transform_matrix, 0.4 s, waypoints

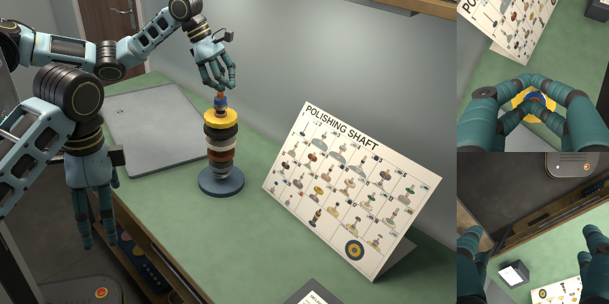R 336 -335 352, 0 0 -100, 0 100 0, 112, tips 19 -66 131, 19 66 131, -19 66 131, -19 -66 131. L 628 78 346, 38 -33 -86, -65 -76 0, 0, tips 18 3 130, 19 -6 131, -19 -6 131, -19 3 128. Base. Camera 453 -816 812, 16 78 -60, 98 -20 0
right matrix: -1.000 0.000 0.000 0.336 0.000 1.000 0.002 -0.335 0.000 0.002 -1.000 0.352; gripper: 0.112; thumb: 0.019 -0.066 0.131; index: 0.019 0.066 0.131; middle: -0.019 0.066 0.131; ring: -0.019 -0.066 0.131
left matrix: 0.653 -0.654 0.382 0.628 -0.563 -0.756 -0.333 0.078 0.507 0.002 -0.862 0.346; gripper: 0.000; thumb: 0.018 0.003 0.130; index: 0.019 -0.006 0.131; middle: -0.019 -0.006 0.131; ring: -0.019 0.003 0.128
base: 0.000 0.000 0.000

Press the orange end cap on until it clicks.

right matrix: -1.000 0.000 -0.002 0.340 0.000 1.000 0.000 -0.332 0.002 0.000 -1.000 0.352
left matrix: 0.655 -0.654 0.379 0.631 -0.565 -0.756 -0.329 0.083 0.502 0.002 -0.865 0.347; gripper: 0.027; thumb: 0.019 0.021 0.131; index: 0.019 -0.022 0.131; middle: -0.019 -0.021 0.131; ring: -0.019 0.025 0.131
base: 0.000 0.000 0.001
